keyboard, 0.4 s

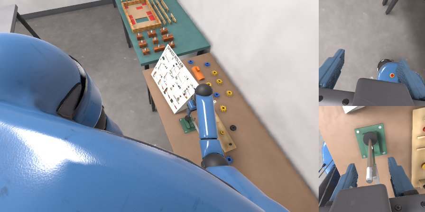R 205 768 352, 0 100 0, 95 0 33, 56. L -365 692 333, 8 91 41, 98 0 -19, 94. Base. Camera 1747, 0 89 45, 100 0 0

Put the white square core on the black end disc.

R> d48 r21 s7 i3 j1 x5
